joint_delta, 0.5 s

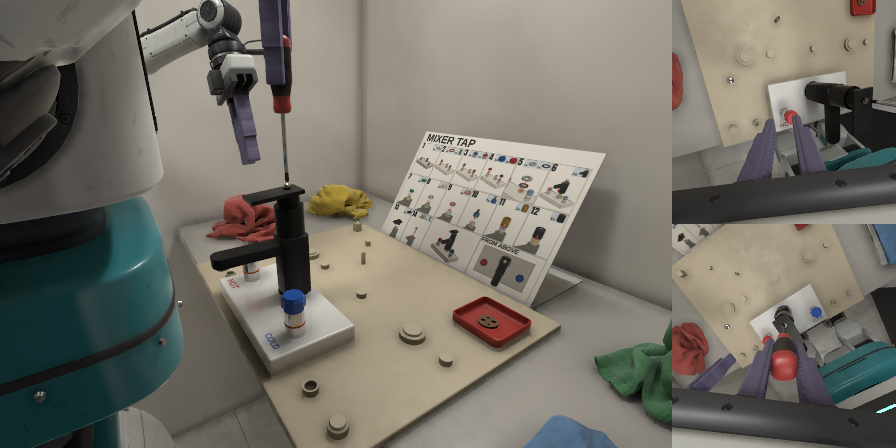R joints 129 -5 -86 74 -51 100 -57, 333 99 397, -1 1 -100, -64 -77 0, 29. L joints 95 80 -73 124 117 -93 49, 332 265 260, 0 -33 -94, 0 -94 33, 24. Torso joints 351. Base. Camera 117 -397 382, 49 79 -36, 85 -53 -2

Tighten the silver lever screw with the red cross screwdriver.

R460491551493451539041472 L501499501499501499501500 B500500500
